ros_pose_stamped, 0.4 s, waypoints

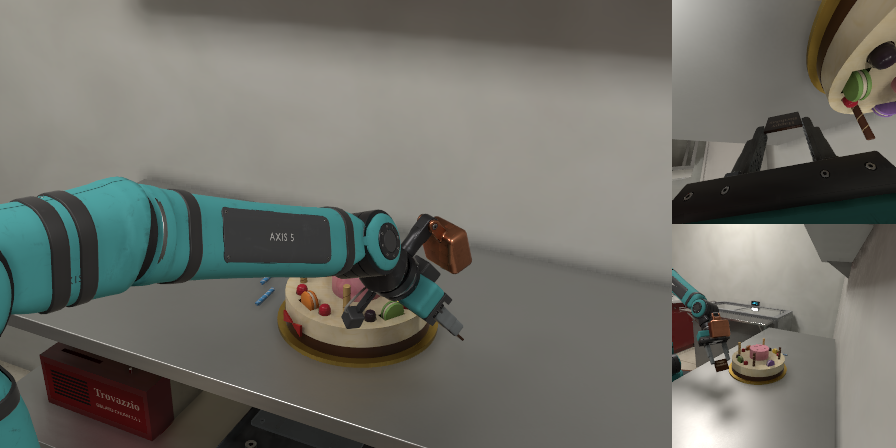R 619 -217 903, 57 -37 -73, 54 84 0, 49. Camera -293 -430 1489, 83 35 -43, 39 -92 1
pose: {position: {x: 0.6186, y: -0.2174, z: 0.9025}, orientation: {x: 0.264, y: 0.893, z: -0.106, w: 0.350}}
gripper: {position: 0.0492}

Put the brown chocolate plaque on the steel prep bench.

pose: {position: {x: 0.6065, y: -0.2191, z: 0.8365}, orientation: {x: 0.250, y: 0.871, z: -0.118, w: 0.405}}
gripper: {position: 0.0424}
